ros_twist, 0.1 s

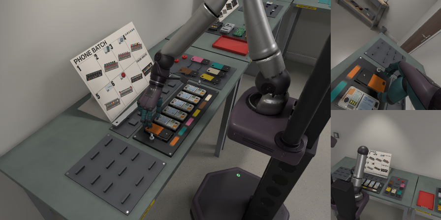R 412 243 57, -4 1 -100, 0 100 1, 49, tips 15 15 125, 24 78 126, 7 78 125, -10 40 66, -22 39 60. Camera 5 819 737, 39 -64 -67, -85 -52 0

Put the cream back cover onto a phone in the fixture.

twist: {linear: {x: -0.014, y: -0.127, z: 0.012}, angular: {x: 0.00, y: 0.00, z: 0.00}}
gripper: {position: 0.051}
thumb: {thumb_x: 0.000, thumb_y: 0.000, thumb_z: 0.000}
index: {index_x: 0.000, index_y: 0.018, index_z: 0.000}
middle: {middle_x: -0.010, middle_y: 0.020, middle_z: 0.011}
ring: {ring_x: 0.000, ring_y: 0.000, ring_z: 0.000}
little: {little_x: 0.000, little_y: 0.000, little_z: 0.000}
